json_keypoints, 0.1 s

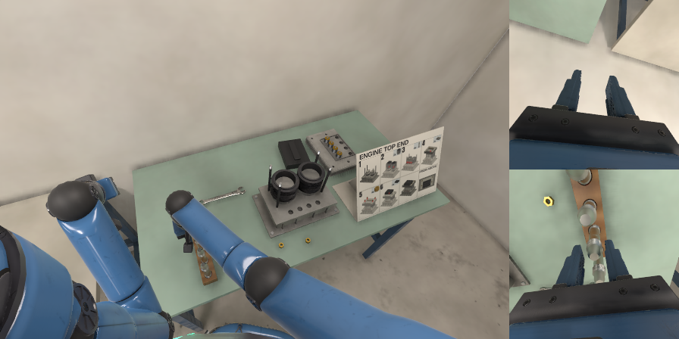R 396 263 129, 0 -1 -100, -51 86 -1, 34. L 392 480 367, 51 43 -74, -64 77 0, 40. Base. Camera 105 13 924, 61 10 -79, 17 -99 0
{"right": {"points": [396.3, 264.3, 249.5, 409.6, 239.8, 129.7, 382.1, 286.4, 129.3]}, "left": {"points": [330.8, 428.1, 456.5, 373.1, 502.5, 367.2, 411.6, 456.7, 367.3]}, "base": [0.0, 0.0, 0.000]}

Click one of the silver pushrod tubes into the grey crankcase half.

{"right": {"points": [396.5, 264.5, 272.3, 409.9, 240.1, 152.4, 382.4, 286.7, 152.1]}, "left": {"points": [330.7, 427.9, 456.6, 373.0, 502.4, 367.4, 411.5, 456.6, 367.4]}, "base": [0.0, -0.1, 0.000]}
